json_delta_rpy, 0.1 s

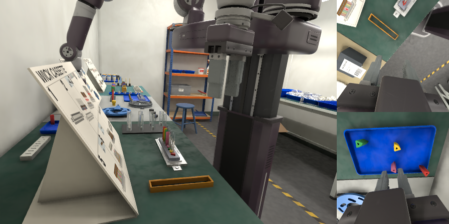R 441 -405 74, -1 0 -100, 97 -24 -1, 24. L 267 191 232, 0 0 -100, -100 -8 0, 50. Base. Camera 607 459 284, -58 -78 -24, -81 58 6

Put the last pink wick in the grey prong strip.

{"right": {"position": {"x": 0.5, "y": 1.5, "z": -2.6}, "rotation": {"roll": 0.1, "pitch": -0.2, "yaw": 0.3}}}
